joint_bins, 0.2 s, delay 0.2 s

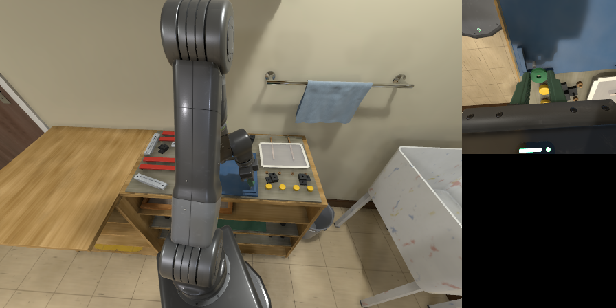R joints 32 36 121 -36 26 116, 302 -278 850, -10 -24 -97, 91 -42 0, 25. Torso joints 443. Base. Camera -94 -31 1486, 65 -26 -72, -37 -93 0

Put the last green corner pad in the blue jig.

128 128 128 128 128 128 1 128 128 128 128
